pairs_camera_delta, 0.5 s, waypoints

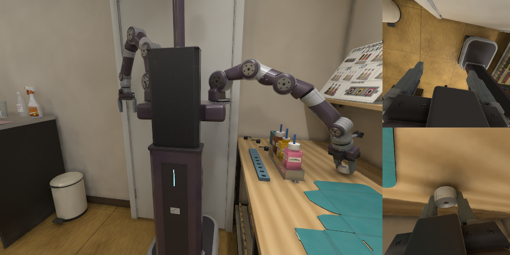R 694 179 795, 44 81 39, -42 -20 89, 42. L -436 -117 1218, 1 97 23, 98 4 -19, 94. Base. Camera 394, -1 -97 -23

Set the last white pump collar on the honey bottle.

R: position x=-139 y=-133 z=+4 rotation rx=-0.5 ry=-32.3 rz=-7.5 grip=-12 | L: position x=-1 y=+0 z=+0 rotation rx=-0.1 ry=+0.0 rz=+0.0 | base forward=+0 left=+0 turn_left=+0.0
